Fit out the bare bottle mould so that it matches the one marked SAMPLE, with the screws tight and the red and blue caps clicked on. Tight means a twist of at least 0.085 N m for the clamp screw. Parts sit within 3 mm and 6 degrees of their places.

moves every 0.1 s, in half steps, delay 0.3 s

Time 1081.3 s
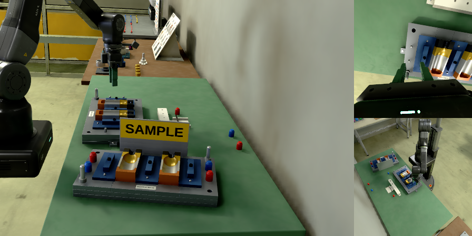C522 R445613613501600502534501406037e396489566

R624530488500498500500
R623532486
R622534485
R610532487
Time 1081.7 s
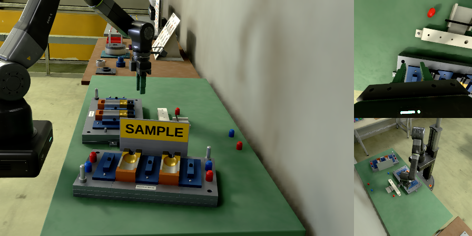C522 R472619611500600501535501406037e413497572

R592526492
R569520496
R548516496
R528510496
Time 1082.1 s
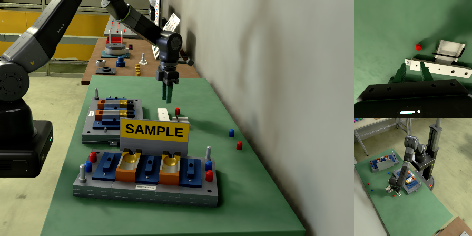C522 R497626608500600501536501407037e431509576

hold
R501498497
hold
hold
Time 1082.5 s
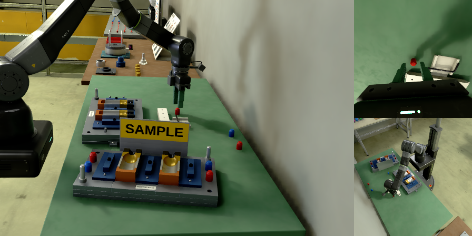C522 R506630608500600501536501407037e438516577

R497514499500498500500
R495528498
R494530497
R495524496
R498512497
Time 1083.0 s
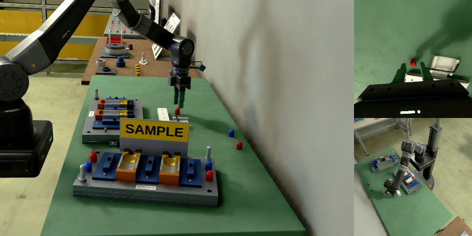C522 R507631608501600501536501407037e439517577

hold
R499498498
R497498499500500500463
hold
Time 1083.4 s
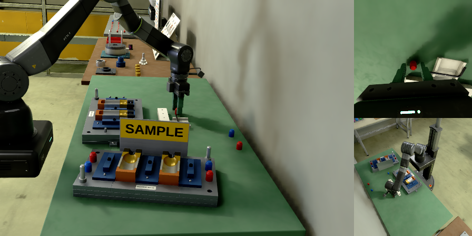C522 R506636608500600501537501407037e440519578

R499498498
hold
hold
hold
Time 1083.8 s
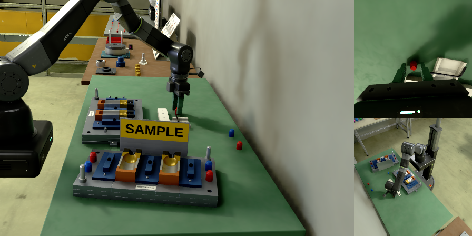C522 R506636608500600501537501407037e440519578

hold
R499490498
R499480498
R499474498
R499476498
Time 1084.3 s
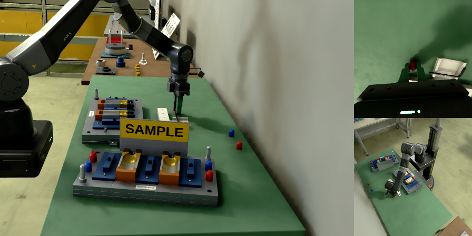C522 R506636608500600501537501407017e440519578

R499484498
hold
hold
hold
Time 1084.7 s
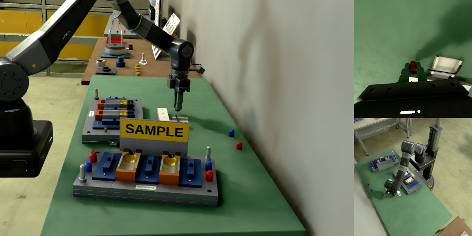C522 R506632608500600501537501407017e439517577

hold
hold
R496498497
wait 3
R484484500
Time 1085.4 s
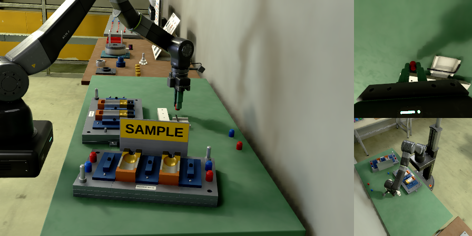C522 R506631608500600501537501407017e439517577

R463468503
R431460508
R407464513
R386472518
R376480521498500501500
